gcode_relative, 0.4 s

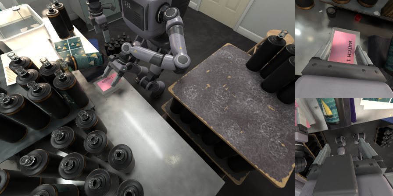R 401 47 189, 0 0 -100, 0 -100 0, 94. L 515 249 59, 74 1 -67, 2 -100 0, 75. Camera 692 775 705, -35 -39 -85, -76 65 2

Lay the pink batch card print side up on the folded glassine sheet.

T2 G91 G1 X4.2 Y0.6 Z-22.3 A0.0 B0.0 C0.0 S70.8
